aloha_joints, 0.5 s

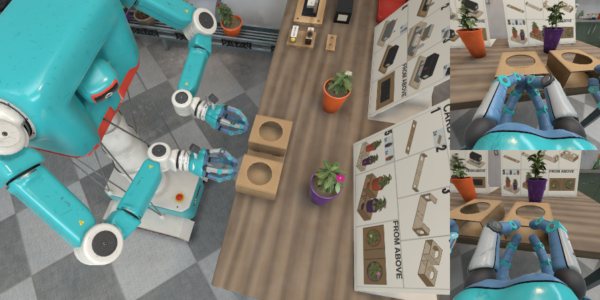R joints 45 35 -81 111 -39 -79 -127, 502 -102 54, 99 13 -11, 2 -71 -70, 24, tips 0 -19 123, 19 0 123, 0 19 123, -18 0 123. L joints 48 25 -82 104 -37 -81 -128, 504 42 53, 98 -14 -10, -3 -71 70, 0, tips 0 7 121, 6 0 121, 0 -6 121, -6 0 121. Torso joints 430. Base. Camera 647 -459 883, -19 43 -88, 96 26 -8
[0.837, 0.437, -1.439, 1.809, -0.651, -1.407, -2.234, 0.00, 0.000, 0.007, 0.121, 0.006, 0.000, 0.121, 0.000, -0.006, 0.121, -0.006, 0.000, 0.121, 0.783, 0.611, -1.420, 1.937, -0.675, -1.373, -2.212, 0.19, 0.000, -0.019, 0.123, 0.019, 0.000, 0.123, 0.000, 0.019, 0.123, -0.018, 0.000, 0.123, 0.430, 0.000, 0.000, 0.000]

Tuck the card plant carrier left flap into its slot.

[0.853, 0.434, -1.426, 1.771, -0.635, -1.374, -2.222, 0.00, 0.000, -0.010, 0.111, -0.017, 0.000, 0.104, 0.000, 0.017, 0.104, 0.017, 0.000, 0.104, 0.800, 0.608, -1.407, 1.893, -0.657, -1.336, -2.197, 0.05, 0.000, -0.009, 0.123, 0.009, 0.000, 0.123, 0.000, 0.009, 0.123, -0.008, 0.000, 0.123, 0.430, 0.000, 0.000, 0.000]
